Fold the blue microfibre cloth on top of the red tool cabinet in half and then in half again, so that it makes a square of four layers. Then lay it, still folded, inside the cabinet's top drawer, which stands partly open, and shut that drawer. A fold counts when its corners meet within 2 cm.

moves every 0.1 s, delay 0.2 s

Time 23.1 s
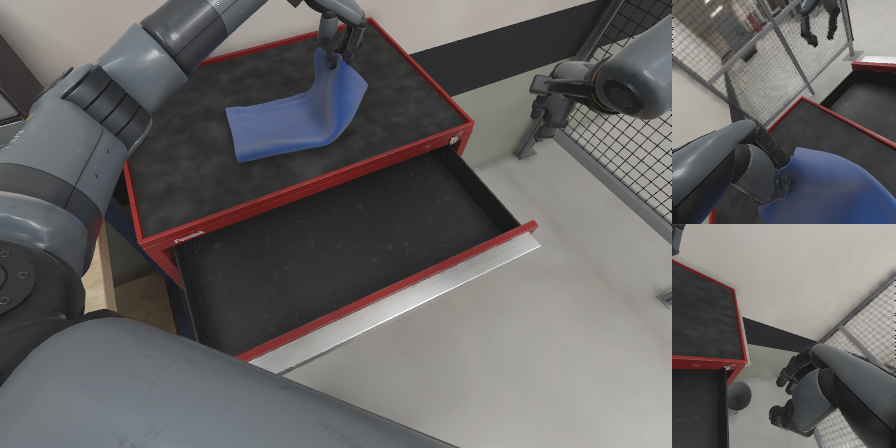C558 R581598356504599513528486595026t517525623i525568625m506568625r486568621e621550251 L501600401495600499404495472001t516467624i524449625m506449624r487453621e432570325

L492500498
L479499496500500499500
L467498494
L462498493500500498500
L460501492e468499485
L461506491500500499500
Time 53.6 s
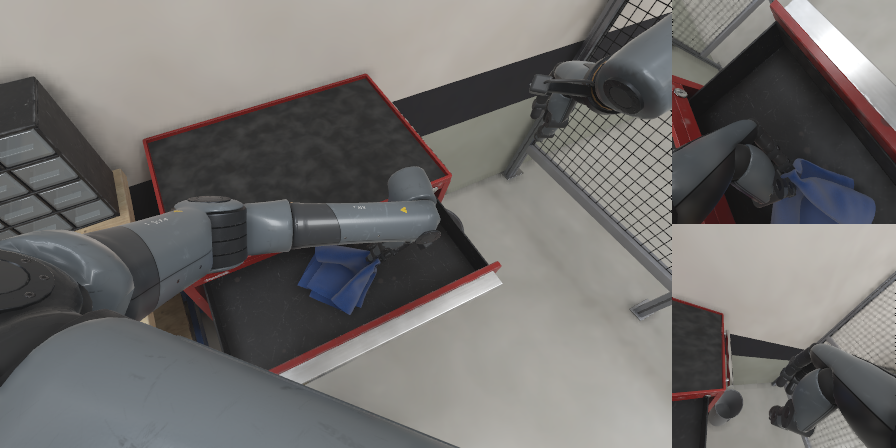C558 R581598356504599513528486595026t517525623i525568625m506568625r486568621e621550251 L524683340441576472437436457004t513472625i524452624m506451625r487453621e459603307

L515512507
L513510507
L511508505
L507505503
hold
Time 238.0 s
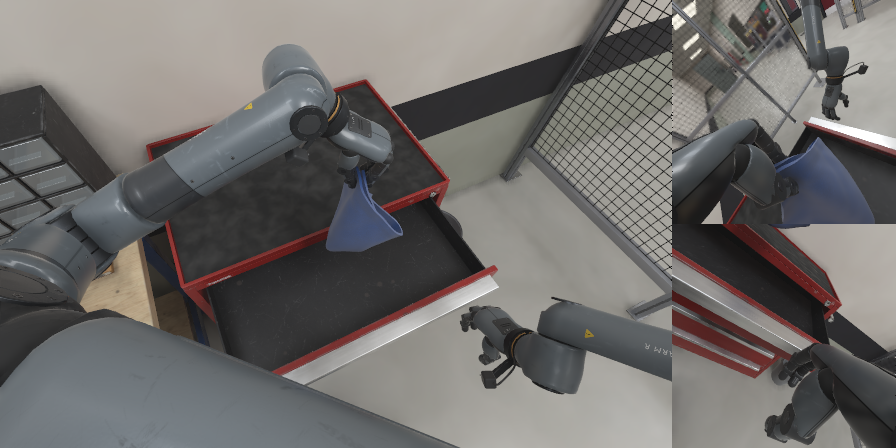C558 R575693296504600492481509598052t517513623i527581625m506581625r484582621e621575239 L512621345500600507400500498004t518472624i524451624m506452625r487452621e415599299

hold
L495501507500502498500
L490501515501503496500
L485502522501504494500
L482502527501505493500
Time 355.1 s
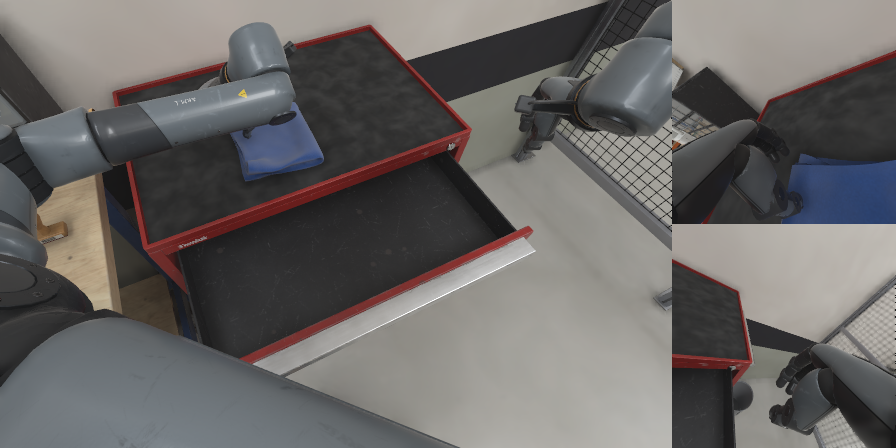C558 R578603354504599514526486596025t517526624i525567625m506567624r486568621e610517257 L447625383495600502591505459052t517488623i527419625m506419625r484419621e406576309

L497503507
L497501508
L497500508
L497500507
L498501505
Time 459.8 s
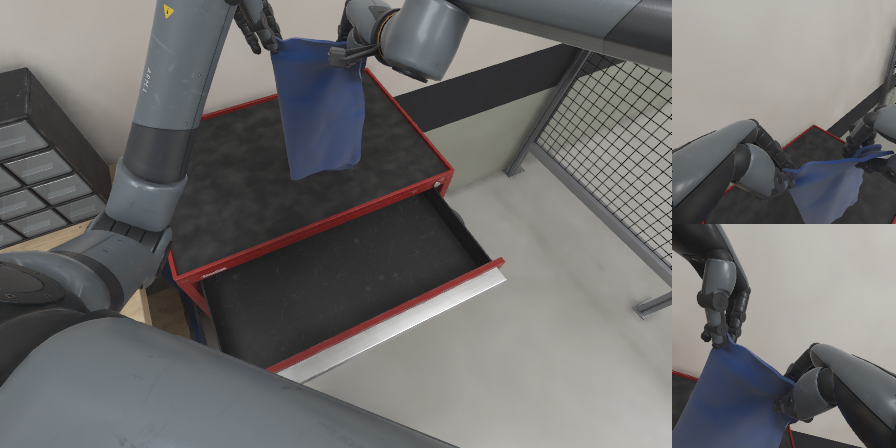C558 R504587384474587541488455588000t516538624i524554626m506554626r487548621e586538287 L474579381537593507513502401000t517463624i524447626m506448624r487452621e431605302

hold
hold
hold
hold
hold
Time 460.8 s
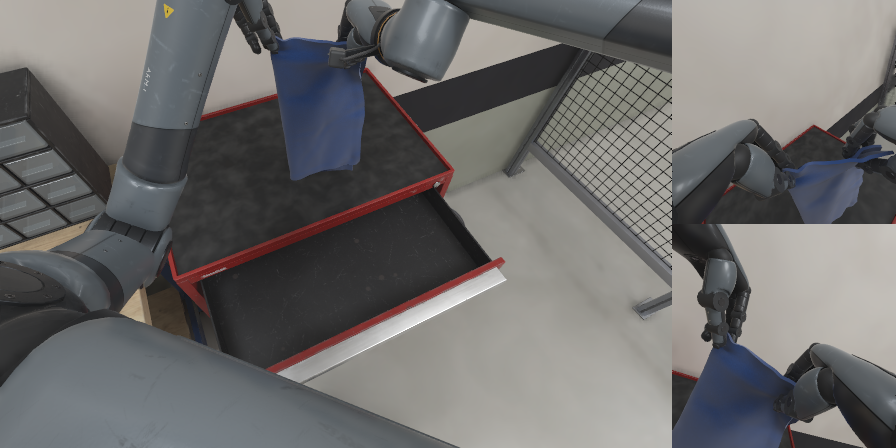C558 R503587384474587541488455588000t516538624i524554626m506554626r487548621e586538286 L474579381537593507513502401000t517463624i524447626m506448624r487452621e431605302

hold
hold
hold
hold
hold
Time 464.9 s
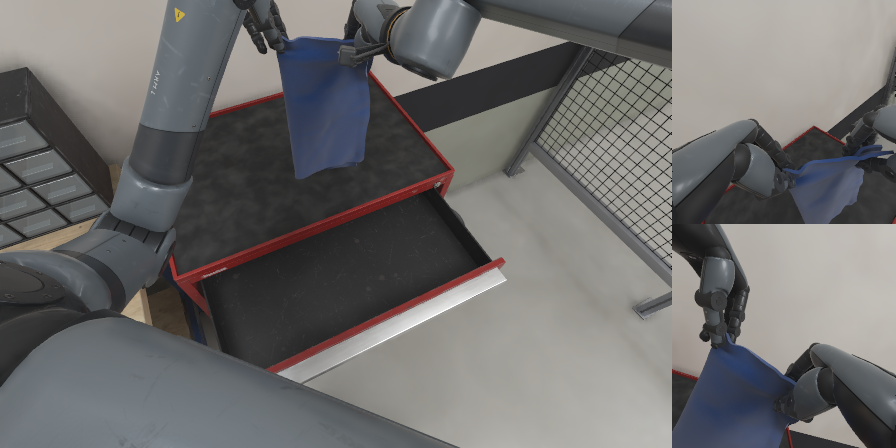C558 R507587384474587541487455588000t516538624i524554626m506554626r487548621e589537285 L478578380537593508515503401000t517463624i524447626m506448624r487452621e433605303

R524496496500498500500 L525495491501496500500
R525496495501498500500 L526496489501496500500
R526497493501498501500 L527496487501496500500
R525497491501498501500 L527497486501496500500
R525498491501498500500 L527498486501495500500e512497505
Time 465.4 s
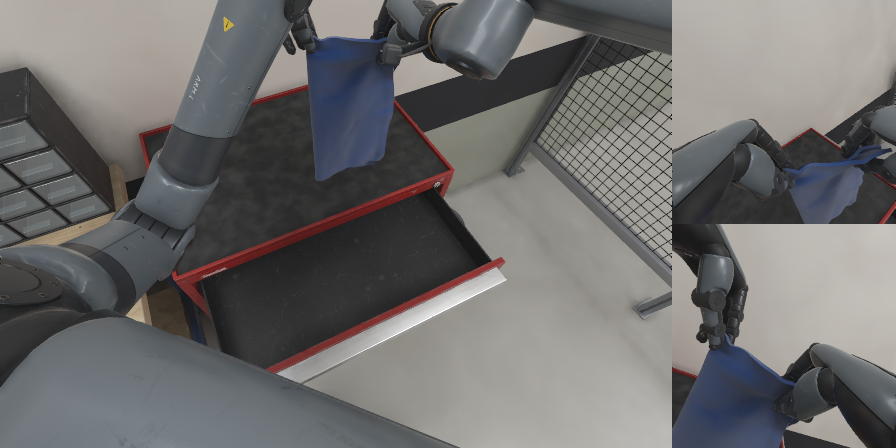C558 R519584382472587542485453587000t516538624i524554626m506554626r487548621e597535279 L490576376536592512522504403000t516463624i524447626m506448624r487452621e439604305

R524499490501498500500 L526498485501495500500
R524499489500498500500 L525499484501496501500
R523500487 L524500483501497501500
R522500486500499501500 L524500482501497500500e504494506
R521501486500498501500 L524500482e479475520
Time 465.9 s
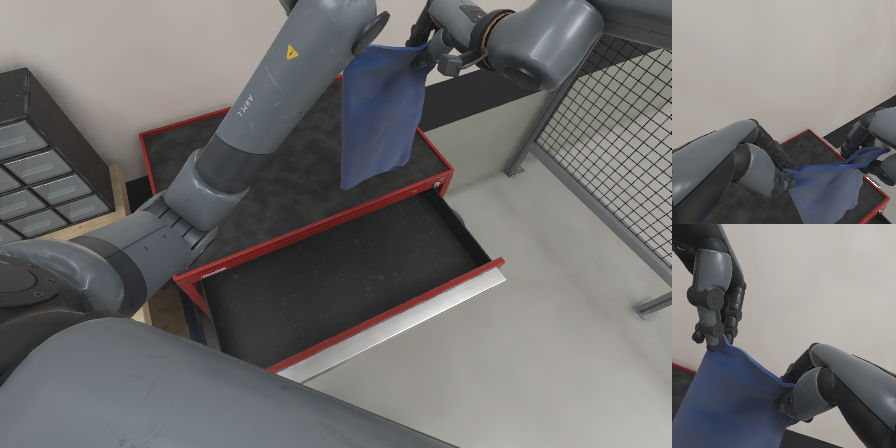C558 R532584377470586542482452586000t516538624i524554626m506554626r487548621e606532271 L504575369534592517531506405000t516463624i524447626m506448624r487452621e446603308

R520501486 L521501482500498500500e467462528
R517501486 L517502483500497500500e474459526
R514503486499498501500 L515503484500498500500e483461521
R514505487 L515504484500498500500e489465517
R513506491 L511507486500498500500e496479509
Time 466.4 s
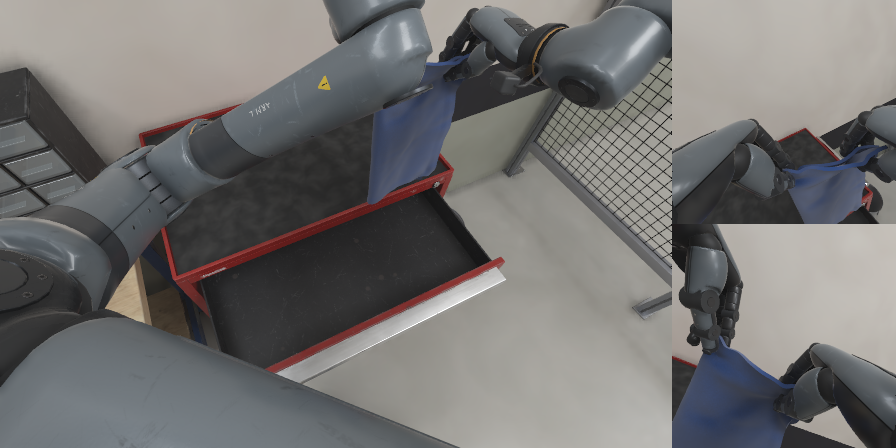C558 R544584370469585541481452585000t516538624i524554626m506554626r487548621e612528261 L516576359533592520536508407000t516463624i524447626m506448624r487452621e438590318

R506512491e507509494 L507511490500498500500e498491503
R503514494e511522495 L504513494e498500500
R501515497e511526497 L502514496
R500513499e508521498 L501513498
R500512500e504517501 L500512499
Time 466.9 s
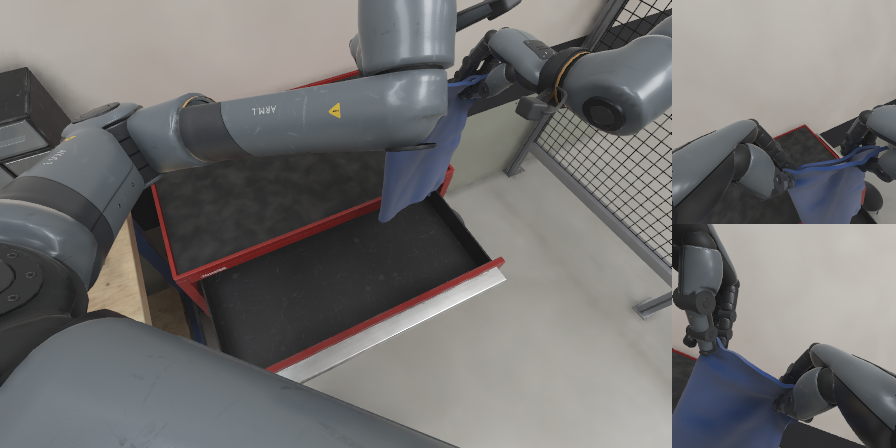C558 R549589364467586540480452585000t516538624i524554626m506554626r487548621e614526257 L522580353532592522539509408000t516463624i524447626m506448624r487452621e435580322

R500510500e503513500 L499510499
R500508499e503511499 L500508499
Re502506499 L500505499
R500501500
hold
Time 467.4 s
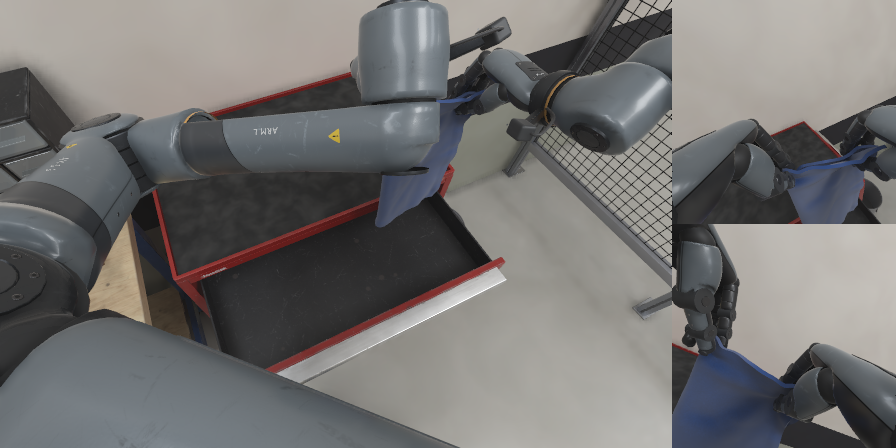C558 R549595364467586540480452586000t516538624i524554626m506554626r487548621e617535257 L522587352532592522539508408000t516463624i524447626m506448624r487452621e434582321

R500500500
hold
hold
hold
hold
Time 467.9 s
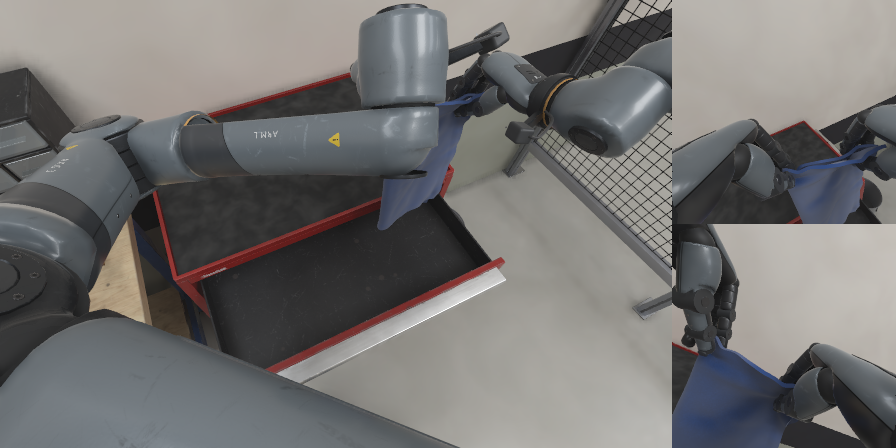C558 R549596364467586540480452585000t516538624i524554626m506554626r487548621e617536257 L522587352532592522539508408000t516463624i524447626m506448624r487452621e433583320

hold
hold
hold
hold
hold
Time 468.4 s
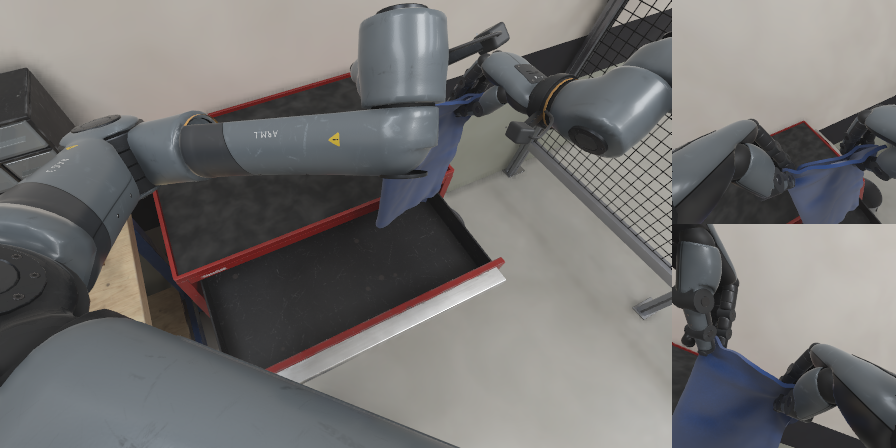C558 R549596364467586540480452585000t516538624i524554626m506554626r487548621e617536257 L522587352532592522539508408000t516463624i524447626m506448624r487452621e433582320

hold
hold
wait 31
R499504501 L499504501
R498508502500499500500 L498508503
R497511504 L497511505
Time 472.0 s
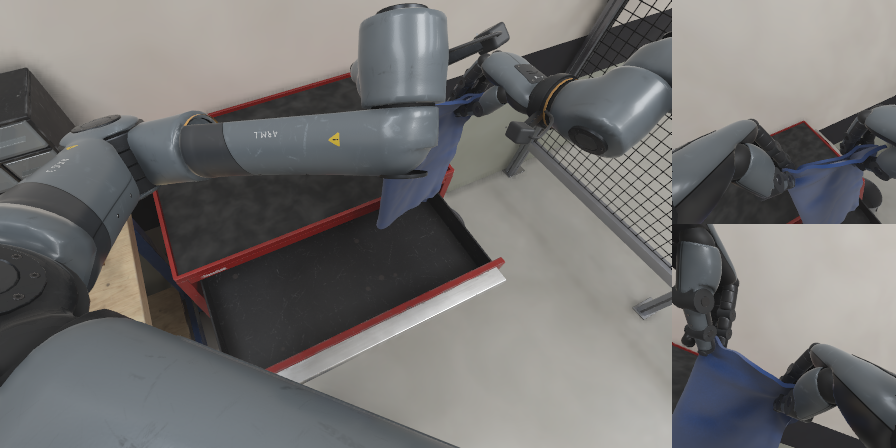C558 R549596364467586540480452585000t516538624i524554626m506554626r487548621e617536257 L522587352532592522539508408000t516463624i524447626m506448624r487452621e433582320

R496512506 L495512506499501500500
R494511509499500499500 L492511510
R490508513 L490508514499501499500
R488504516499501499500 L488505516499501499500
R487503517 L486503517
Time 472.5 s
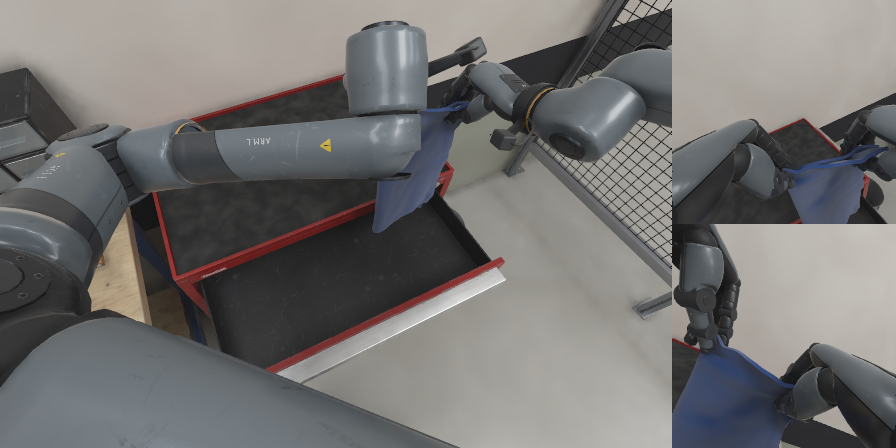C558 R547602368467586539479453586000t516538624i524554626m506554626r487548621e615539261 L519593356532592521538507408000t516463624i524447626m506448624r487452621e429584318

R488501517 L486502517499501500500
R488501517e489507514 L487502518
R489501517500501499500e488509515 L488501517499500499500
R489502516e486505516 L487501517499500499500
R488500517 L487502517499501500500
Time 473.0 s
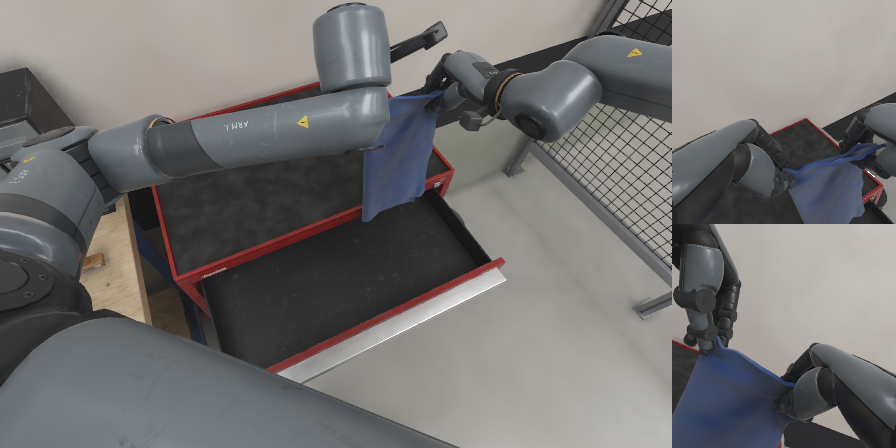C558 R540603377469587538479454586000t516538624i524554626m506554626r487548621e609542270 L512595366533593518537505407000t516463624i524447626m506448624r487452621e422583316

R487501517500501499500 L487501518
R487502517 L486502517499501499500e489495496
R488503517 L486503517e490493497
R489501517501501500500 L488503517
R489501516 L488502516500500500500
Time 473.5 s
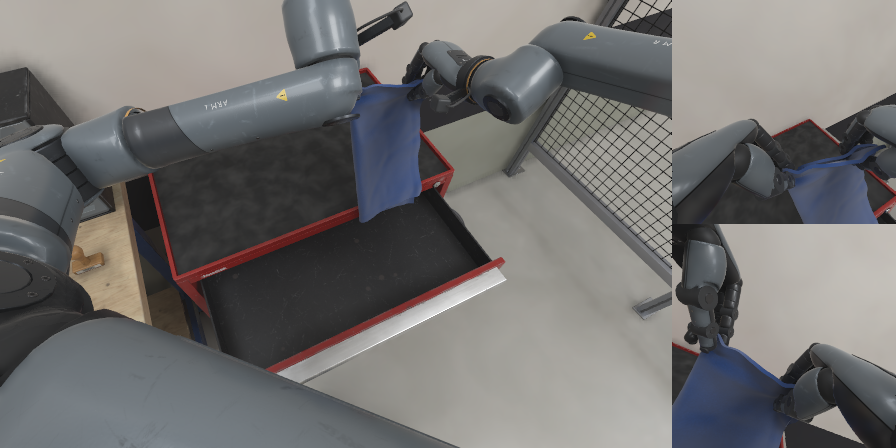C558 R533604386470587538480455587000t516538624i524554626m506554626r487548621e600543278 L505596375534593516535503407000t516463624i524447626m506448624r487452621e416581314

R490502515 L489502515499500500500
R491501514501500499500 L490502513
R492502513 L490502512500501500500
R492501512500501500500 L491502512
R493501510500501500500 L492502510
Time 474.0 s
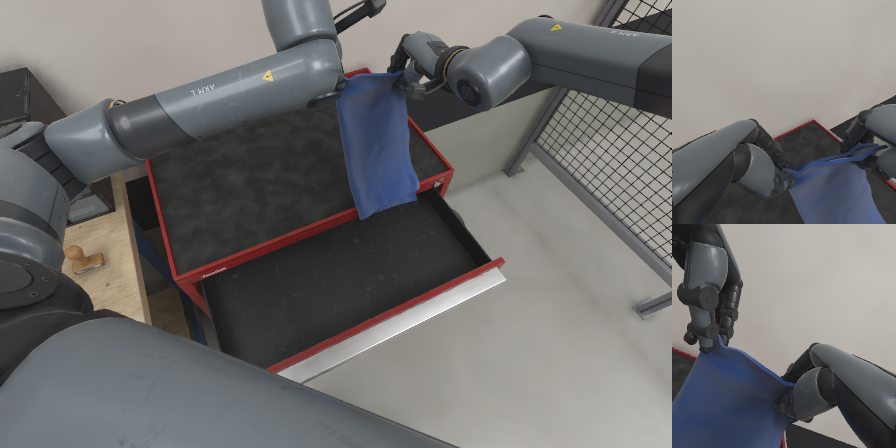C558 R527606394471587539480455587000t516538624i524554626m506554626r487548621e591544284 L499597383535593514535502406000t516463624i524447626m506448624r487452621e413579313

R494501509 L494501508499500500500
R495502508 L495501507
R497502506 L496500506
R498500503 L497500504
hold
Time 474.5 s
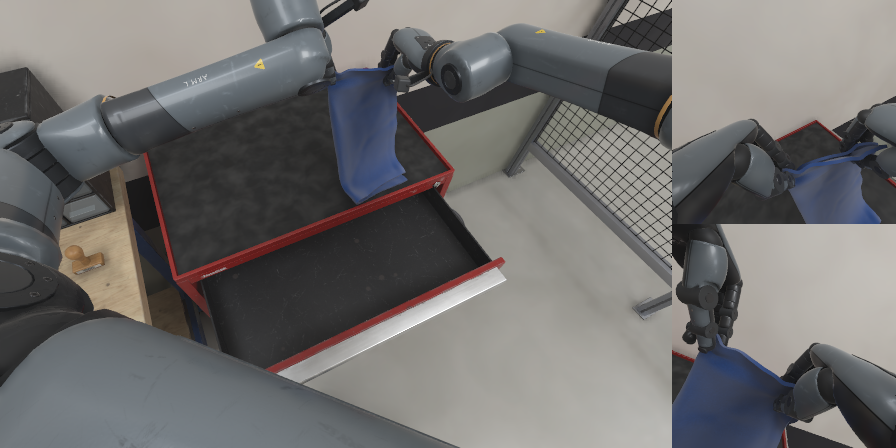C558 R523607399472588539481455587000t516538624i524554626m506554626r487548621e586550287 L496598388535593513534501406000t516463624i524447626m506448624r487452621e412578312

hold
hold
hold
hold
hold
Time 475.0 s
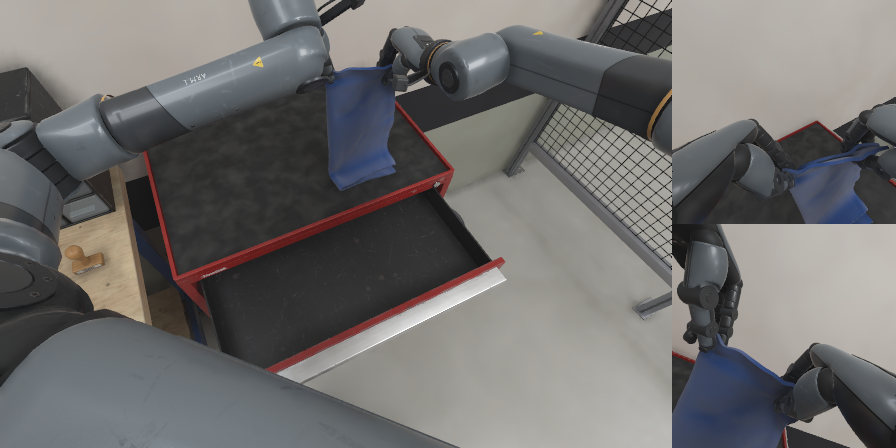C558 R523607399472587539481455587000t516538624i524554626m506554626r487548621e585551288 L495598389535593513534501406000t516463624i524447626m506448624r487452621e412578312

hold
hold
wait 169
R500494500 L500494499
R500488499499501501500 L500488498
R500483497499501502500 L500483497501501500500
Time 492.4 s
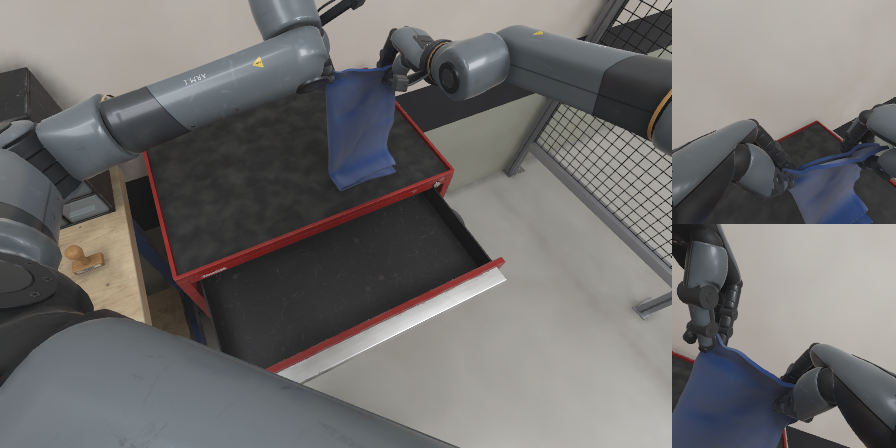C558 R523607399472587539481455587000t516538624i524554626m506554626r487548621e585551288 L495598389535593513534501406000t516463624i524447626m506448624r487452621e412578312

R500480495499501503500 L500480496
R500478494498501503500 L501476494501501500500
R500476493498501503500e507483495 L501475493e498489503
R500480492497501505500e507485495 L501478493501501501500
R500484492496501506500e508493495 L500481493502501501500
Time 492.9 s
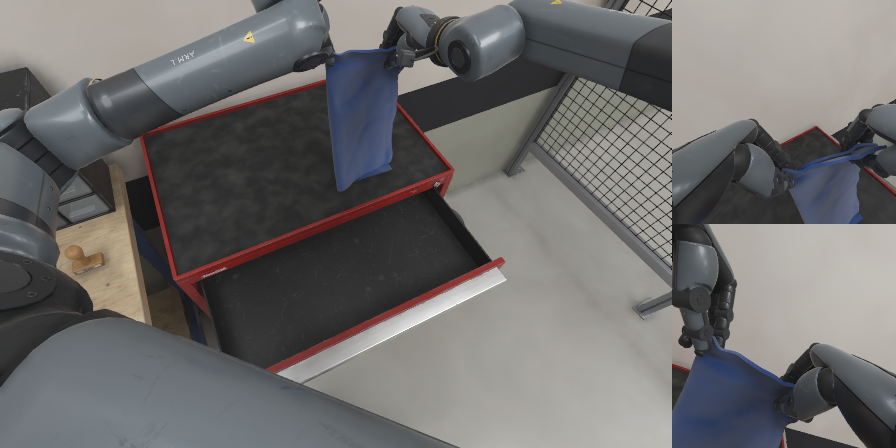C558 R523596398468587538484456588000t516538624i524554626m506554626r487548621e588545286 L495587387535593514533502406000t516463624i524447626m506448624r487452621e411575313

R499489492495502507500 L501483493502502501500
R499493492494502508500 L501486493501503501500
R498497490494502508500 L501488493500503502500
R497500489494503508500 L501488492501502502500
R496501489494503508500 L501488492501502501500
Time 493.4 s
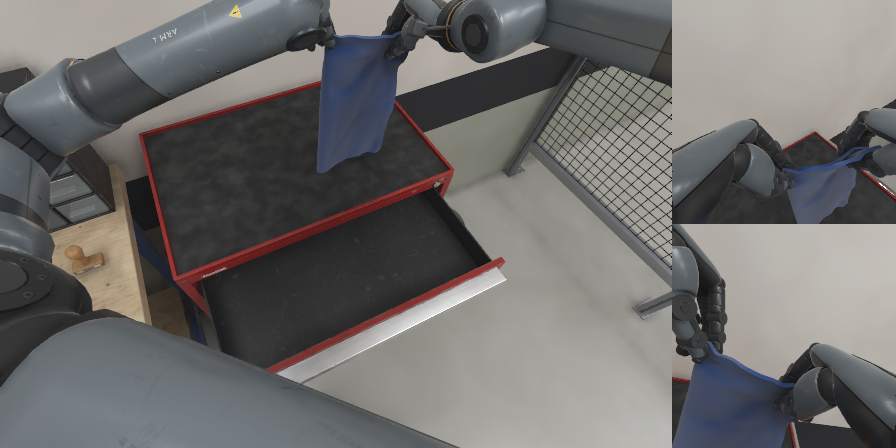C558 R522590393459586531493463592000t516538624i524554626m506554626r487548621e592540284 L495578383534593515529505405000t516463624i524447626m506448624r487452621e411571314

R496502489494502508500 L500489492501502501500
R495503490494502508500 L500491493501503502500
R495504491494503509500 L500494495
R495505492495502509500 L499495496501502501500
R495505494496502509500 L499495496501502501500
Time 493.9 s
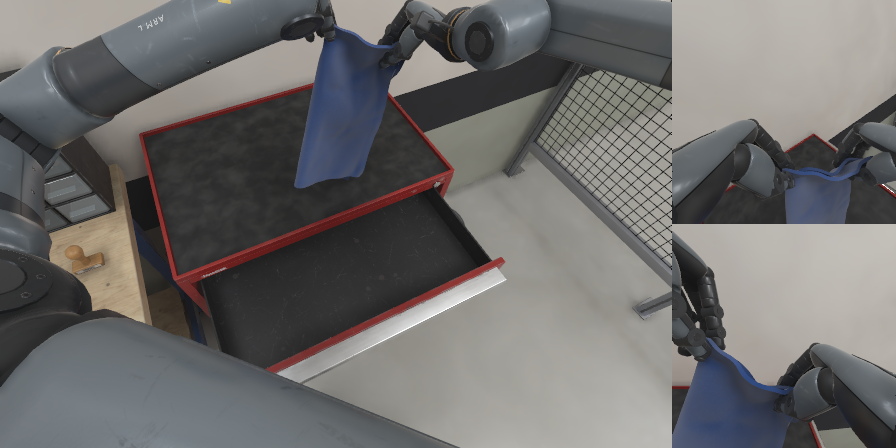C558 R520590387447581525502473596000t515538624i524554626m506554626r487548621e594540282 L496573379531594516525508404000t516463624i524447626m506448624r487452621e410569315

R494504494497502510500 L500496497500502501500
R493504494497502510500 L500496497500502501500
R494506494497502510500 L499496497
R493506494497502510500 L499497497500502501500
R493506494497502510500 L499498497500502501500
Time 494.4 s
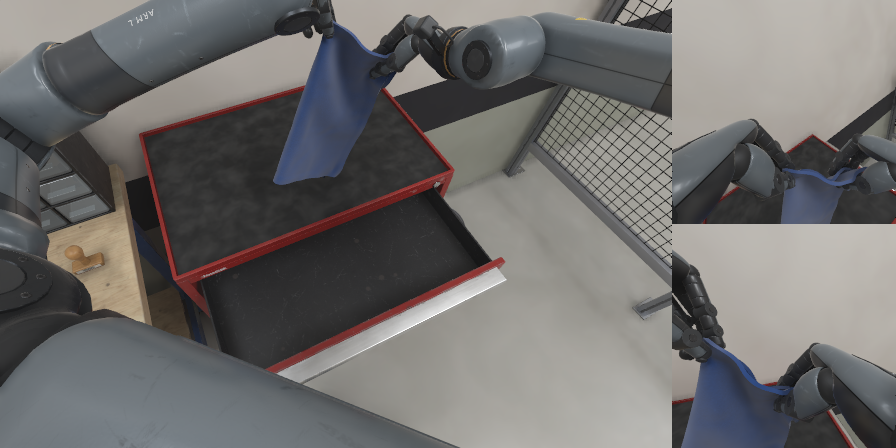C558 R516593384434572521511481598000t515538624i524554626m506554626r487548621e597544281 L495571378530594516522509403000t516463624i524447626m506448624r487452621e409568314

R492506494497502510500 L500498498500502501500
R492506495497502510500 L500499498
R492507495497501510500 L499499499500501501500
R492507495498500510500 L499499499500502501500
R492506496499499510500 L500499499
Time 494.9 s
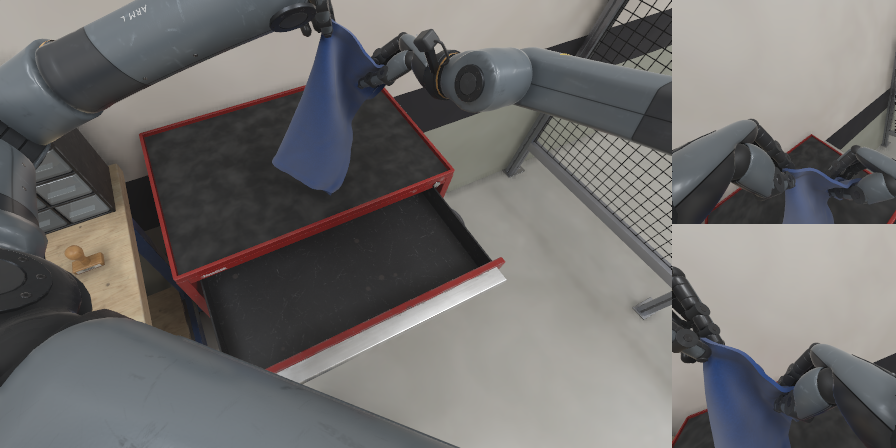C558 R512596381423560520517489598000t515538624i524554626m506554626r487548621e598550280 L495570376529594515519510402000t516463624i524447626m506448624r487452621e409567314

R491506496499499510500 L500500499500501501500
R492506496499499510500 L500500499500501501500
R492505497499499510500 L499499499500502500500
R493504497499499509500
R496502498
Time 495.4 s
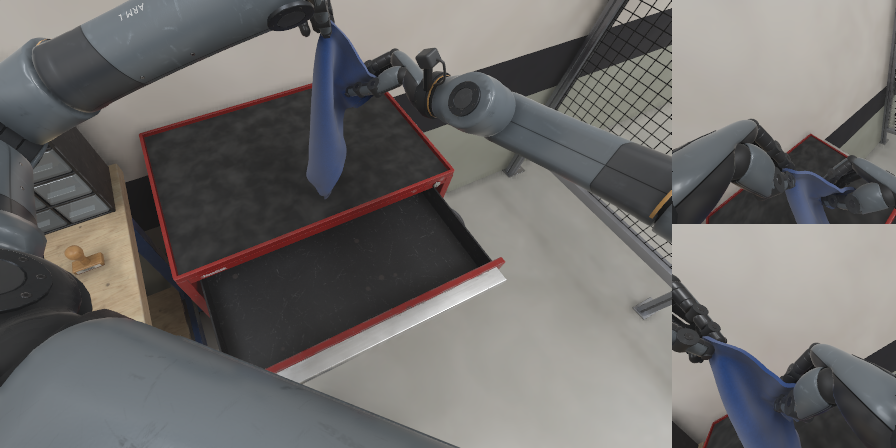C558 R507599378412545517516496599000t515538624i524554626m506554626r487548621e597570277 L495570376528595514516510402000t516463624i524447626m506448624r487452621e408567314

R499501499500500502500 L500500500500500501500
hold
hold
hold
hold
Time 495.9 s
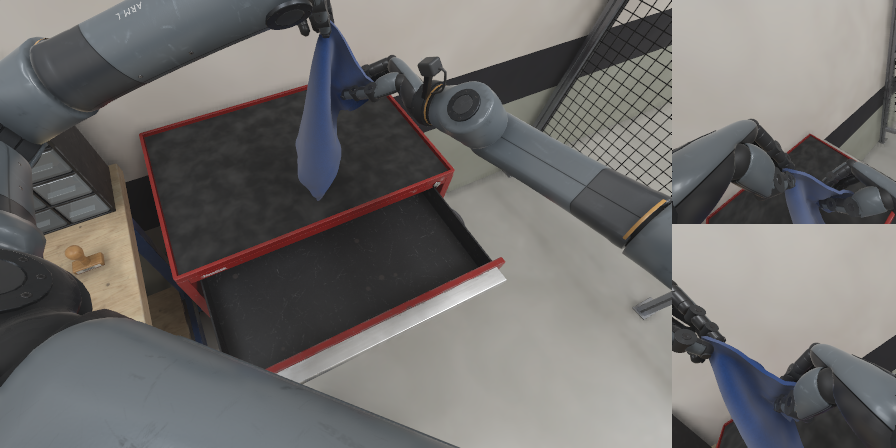C558 R505599378410540516516497599000t515538624i524554626m506554626r487548621e595579274 L495570376528595514515510402000t516463624i524447626m506448624r487452621e408566314

hold
hold
hold
hold
hold
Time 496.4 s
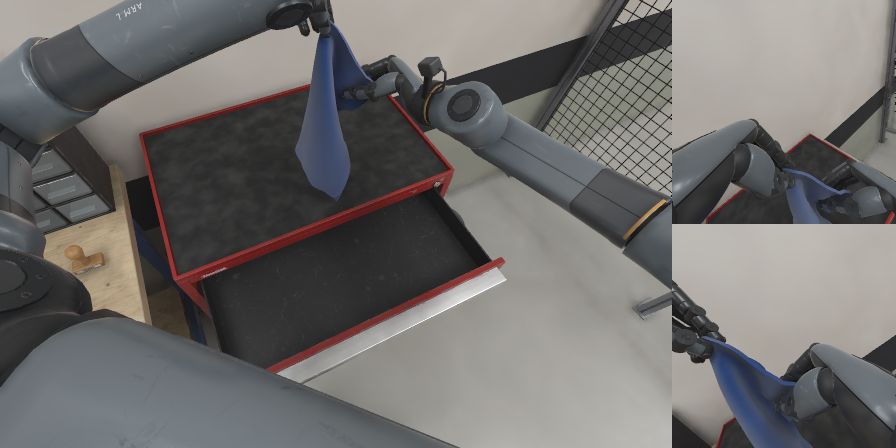C558 R505599378410539516516497599000t515538624i524554626m506554626r487548621e595579274 L495570376528595514515510402000t516463624i524447626m506448624r487452621e408566314

hold
hold
hold
hold
hold
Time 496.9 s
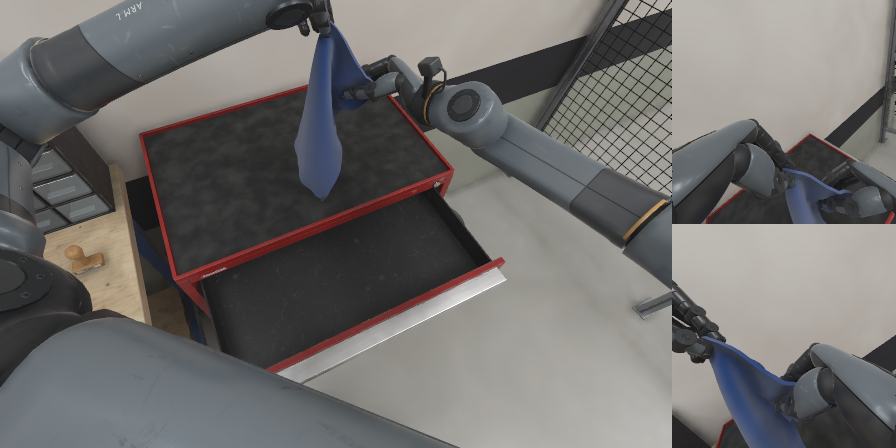C558 R505599378410540516516497599000t515538624i524554626m506554626r487548621e595579274 L495570376528595514515510402000t516463624i524447626m506448624r487452621e408566314

hold
hold
hold
hold
hold
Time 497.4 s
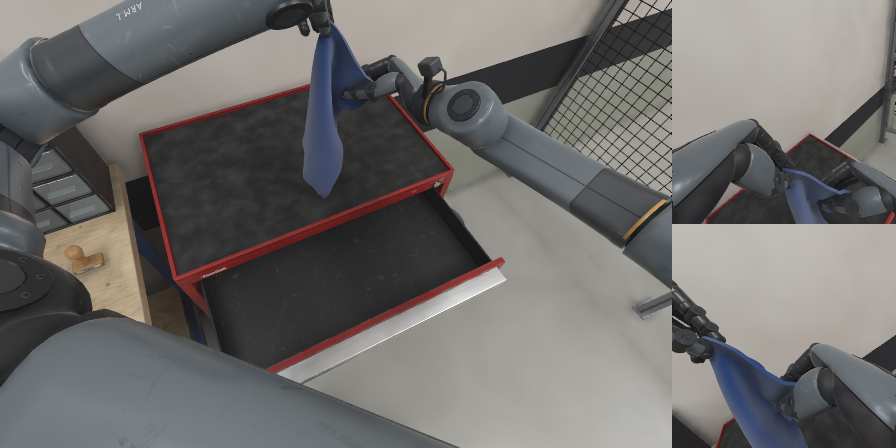C558 R505599378410540516516497599000t515538624i524554626m506554626r487548621e595579274 L495570376528595514515510402000t516463624i524447626m506448624r487452621e408566314

hold
hold
hold
hold
hold
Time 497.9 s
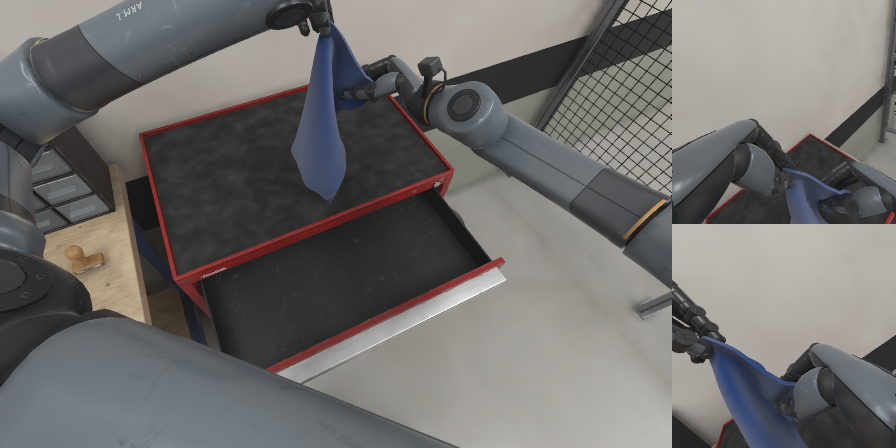C558 R505599378410540516516497599000t515538624i524554626m506554626r487548621e595579274 L495570376528595514515510402000t516463624i524447626m506448624r487452621e408566314

hold
hold
hold
hold
hold
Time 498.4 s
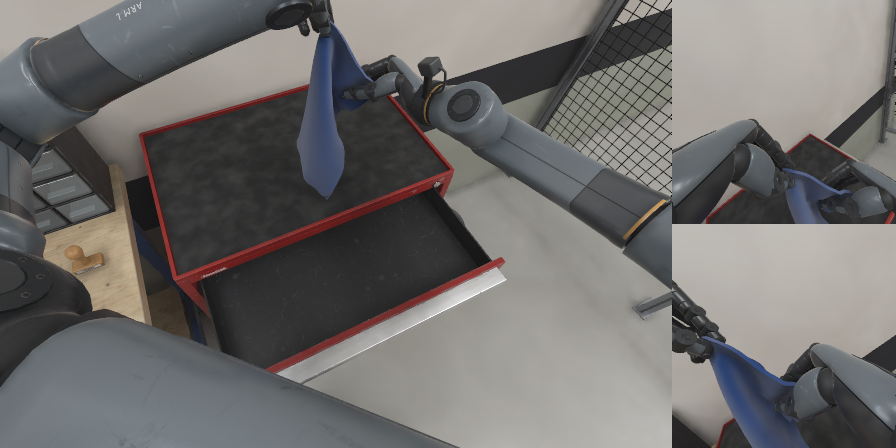C558 R505599378410540516516497599000t515538624i524554626m506554626r487548621e595579274 L495570376528595514515510402000t516463624i524447626m506448624r487452621e408566314

hold
hold
hold
hold
hold
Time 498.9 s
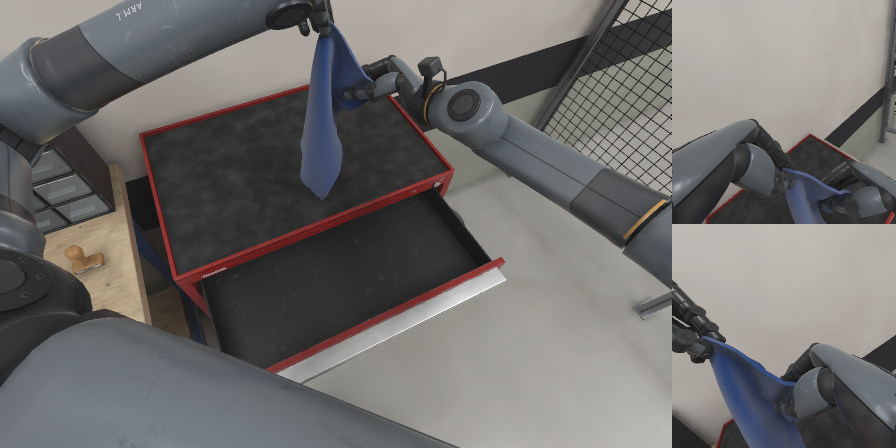C558 R505599378410540516516497599000t515538624i524554626m506554626r487548621e595579274 L495570376528595514515510402000t516463624i524447626m506448624r487452621e408566314

hold
hold
hold
hold
hold
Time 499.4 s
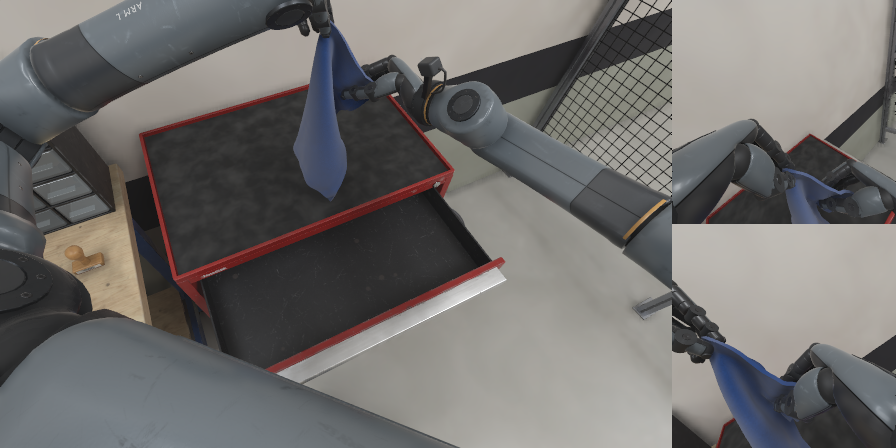C558 R505599378410539516516497599000t515538624i524554626m506554626r487548621e595579274 L495570376528595514515510402000t516463624i524447626m506448624r487452621e408566314

hold
hold
hold
hold
hold
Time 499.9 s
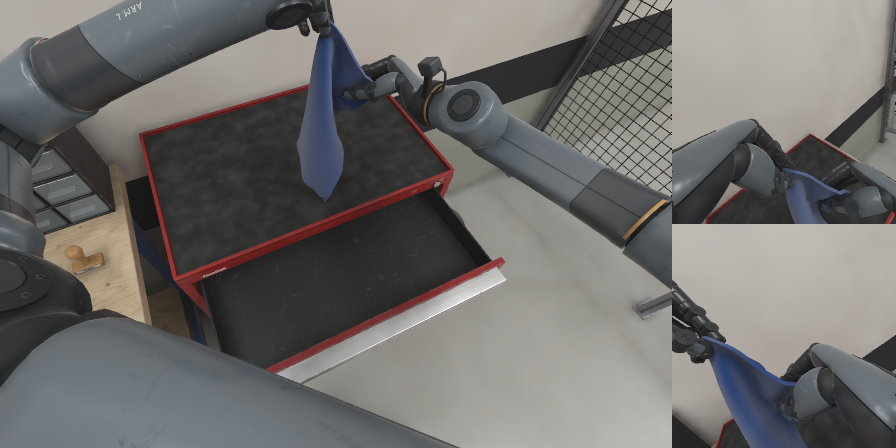C558 R505599378410540516516497599000t515538624i524554626m506554626r487548621e595579274 L495570376528595514515510402000t516463624i524447626m506448624r487452621e408566314

hold
hold
hold
hold
hold
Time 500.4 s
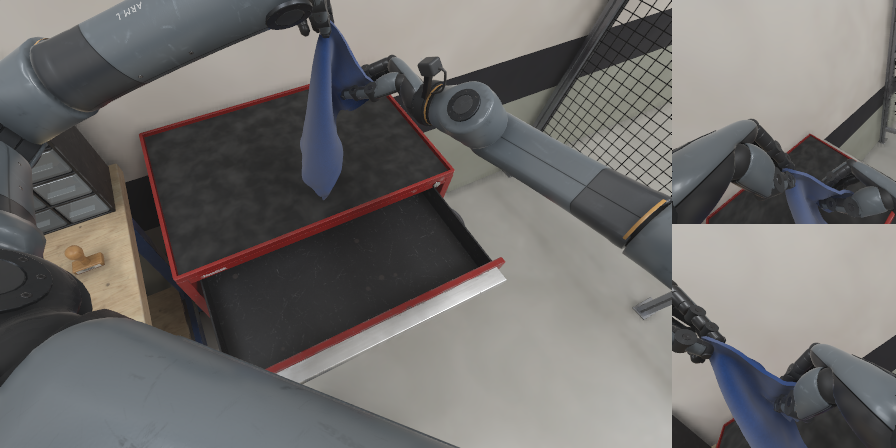C558 R505599378410540516516497599000t515538624i524554626m506554626r487548621e595579274 L495570376528595514515510402000t516463624i524447626m506448624r487452621e408566314

hold
hold
hold
hold
hold
Rt504520492i499489495m500493496r500503500
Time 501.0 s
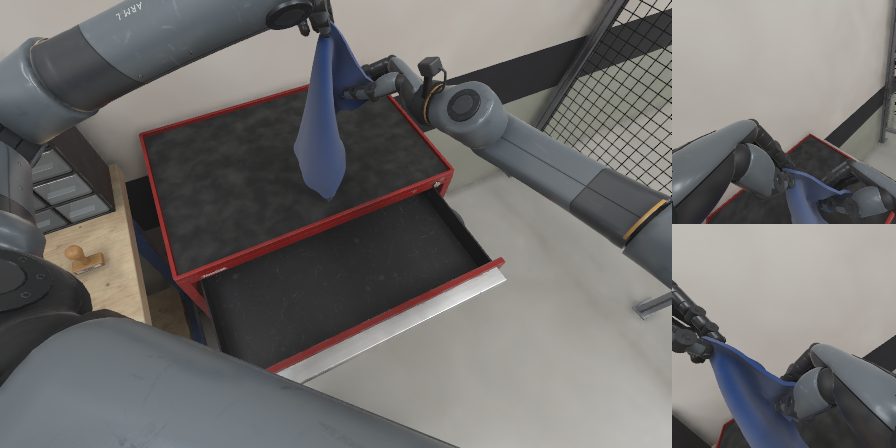C558 R505599378410539516516497599000t515538624i524554626m506554626r487548621e595579274 L495570376528595514515510402000t516463624i524447626m506448624r487452621e408566314

Rt502505497i500501498m500503498r499511501
Rt502492499i501511499m500512499r499516501
Rt502488500i501514500m500512499r498517501
Rt501486501i501512500m500511500r499510499
Rt500493500i500505500m500504500
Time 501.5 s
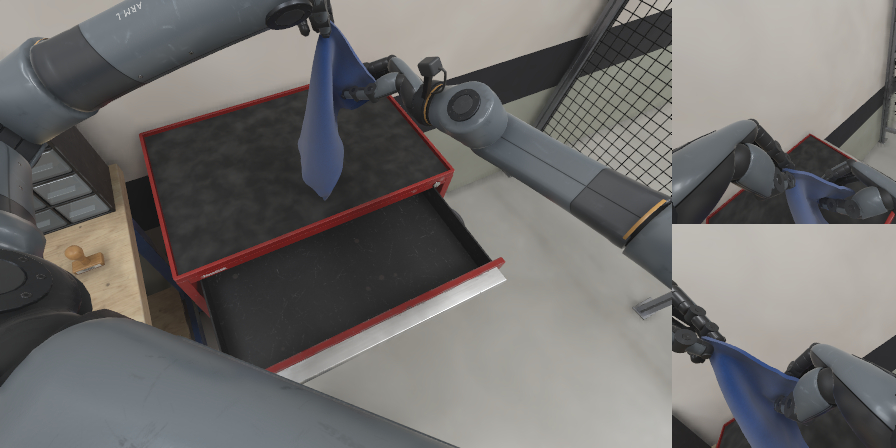C558 R505599378410539516516497599004t516538623i524558625m506558625r487557622e595579274 L495570376528595514515510402000t516463624i524447626m506448624r487452621e408566314

hold
Ri500499500
Ri500499500
Ri500499500
hold
